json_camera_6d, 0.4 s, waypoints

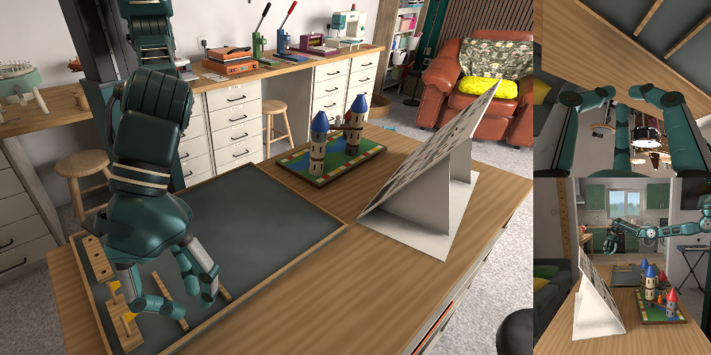R -99 154 372, 31 87 38, 72 -48 51, 22, tips 0 -19 153, 17 10 152, -17 10 153. Base. Camera 470, -2 -83 -56
{"arm": {"position": [-0.099, 0.154, 0.372], "rotation": [-0.624, -0.115, 0.773, 0.717, -0.477, 0.508], "gripper": 0.022, "thumb": [0.000, -0.019, 0.153], "index": [0.017, 0.010, 0.152], "middle": [-0.017, 0.010, 0.153]}, "base": [0.000, 0.000, 0.000]}

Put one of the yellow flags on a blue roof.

{"arm": {"position": [-0.211, 0.182, 0.403], "rotation": [-0.802, -0.317, 0.507, 0.598, -0.453, 0.662], "gripper": 0.021, "thumb": [0.000, -0.019, 0.153], "index": [0.016, 0.009, 0.152], "middle": [-0.017, 0.009, 0.153]}, "base": [0.000, 0.000, 0.000]}
